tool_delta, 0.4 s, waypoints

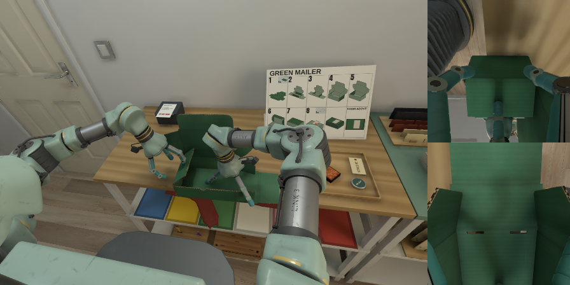R 19 691 493, 25 97 -6, -63 12 -77, 142, tips 0 -107 127, 105 60 118, -105 61 117. L -221 602 533, 36 93 -6, -32 19 93, 82, tips 0 52 147, 43 -25 146, -38 -23 146. Base. Camera 1506, -8 69 72, 99 11 0

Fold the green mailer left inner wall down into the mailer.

R501502516503507500499t500498499i500501494m504497502 L487499523497504501460t500483498i476514495m519512495 B500500500
